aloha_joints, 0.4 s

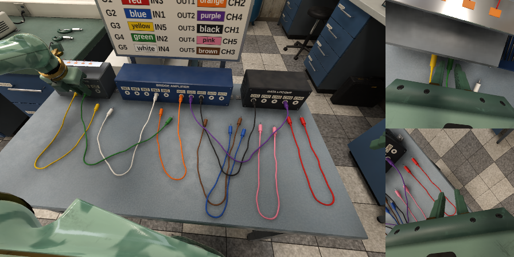R joints 121 69 -111 125 106 -94 99, 464 -319 153, 33 -8 -94, -23 -97 0, 23. L joints 69 87 -72 92 99 -71 43, 471 570 56, 33 9 -94, 25 -97 0, 23. Torso joints 305. Base. Head 19 53. Camera 149 24 472, 57 20 -80, 33 -94 0
[1.210, 1.510, -1.262, 1.612, 1.734, -1.233, 0.742, 0.21, 2.108, 1.196, -1.931, 2.187, 1.850, -1.640, 1.728, 0.20, 0.305, 0.000, 0.000, 0.000, 0.334, 0.929]

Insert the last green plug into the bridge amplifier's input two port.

[1.246, 1.568, -1.214, 1.729, 1.785, -1.340, 0.797, 0.21, 2.108, 1.196, -1.931, 2.186, 1.849, -1.640, 1.727, 0.20, 0.305, 0.000, 0.000, -0.001, 0.333, 0.929]
